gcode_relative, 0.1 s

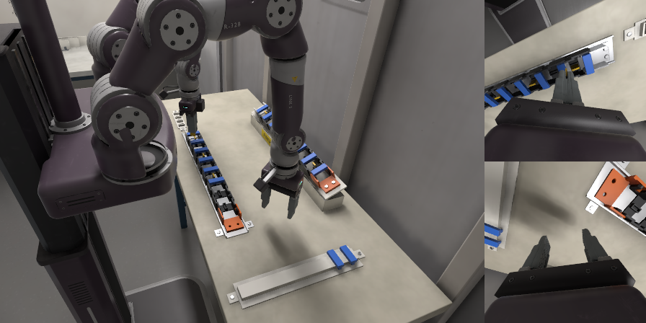R 382 -179 77, 0 1 -100, -62 78 1, 64. L 263 271 93, 0 1 -100, 54 84 1, 3. Base. Camera 69 -694 658, 30 75 -59, 93 -36 2

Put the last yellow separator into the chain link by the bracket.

T1 G91 G1 X14.4 Y-27.1 Z0.1 A0.1 B-0.2 C-6.5 S63.7
T2 G91 G1 X1.1 Y-30.4 Z0.1 A0.0 B-0.1 C-5.2 S0.0
